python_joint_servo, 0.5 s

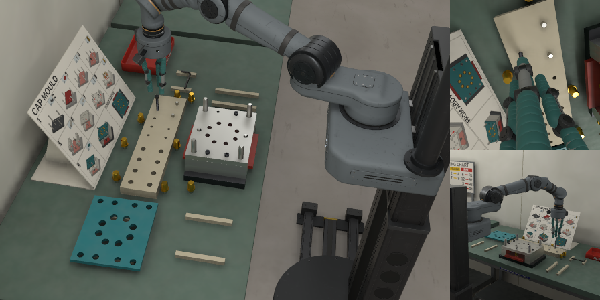R joints 8 16 70 48 -21 74 20, 671 -229 124, -1 0 -100, -90 -43 1, 27. Torso joints 875. Base. Camera 275 1214 1304, 9 -71 -70, -99 -16 4
arm.servo_j([0.145, 0.279, 1.217, 0.846, -0.361, 1.284, 0.345])
arm.gripper.move(0.027)
torso.move(0.875)
base.move(0.000, 0.000, 0.000)

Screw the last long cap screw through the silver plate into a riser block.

arm.servo_j([0.144, 0.282, 1.234, 0.841, -0.353, 1.264, 0.352])
